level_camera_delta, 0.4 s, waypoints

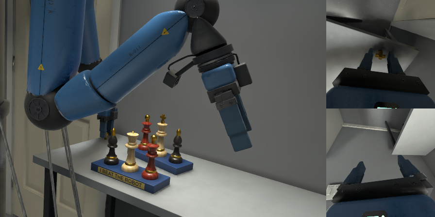R 151 139 553, 45 89 -9, 25 -3 97, 94. L -222 441 1489, 0 100 0, 43 0 90, 41. Base. Camera 467, 2 19 98, 99 -10 0

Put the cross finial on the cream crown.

R500500500 L500503500500500500460 B500500500
